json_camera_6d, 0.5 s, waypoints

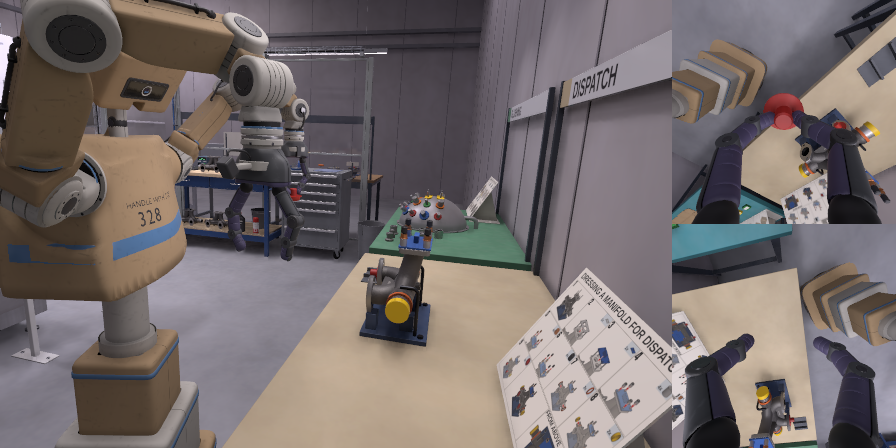R -111 34 613, -4 97 22, -88 -14 46, 70, tips 0 -43 145, 0 43 146. L -131 -105 1242, -3 98 22, 85 -9 52, 16, tips 0 16 146, 0 -17 146. Base. Camera 523, 4 -98 -22
{"right": {"position": [-0.111, 0.034, 0.613], "rotation": [-0.474, 0.179, -0.862, -0.880, -0.136, 0.455], "gripper": 0.070, "thumb": [0.000, -0.043, 0.145], "index": [0.000, 0.043, 0.146]}, "left": {"position": [-0.131, -0.105, 1.242], "rotation": [-0.527, -0.202, 0.826, 0.849, -0.086, 0.521], "gripper": 0.016, "thumb": [0.000, 0.016, 0.146], "index": [0.000, -0.017, 0.146]}, "base": [0.000, 0.000, 0.000]}

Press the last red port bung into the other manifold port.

{"right": {"position": [-0.111, 0.034, 0.613], "rotation": [-0.474, 0.179, -0.862, -0.880, -0.137, 0.455], "gripper": 0.070, "thumb": [0.000, -0.044, 0.145], "index": [0.000, 0.043, 0.146]}, "left": {"position": [-0.054, -0.039, 1.213], "rotation": [-0.177, -0.042, 0.983, 0.921, -0.360, 0.150], "gripper": 0.001, "thumb": [0.000, 0.006, 0.142], "index": [0.000, -0.001, 0.141]}, "base": [0.000, 0.000, 0.000]}
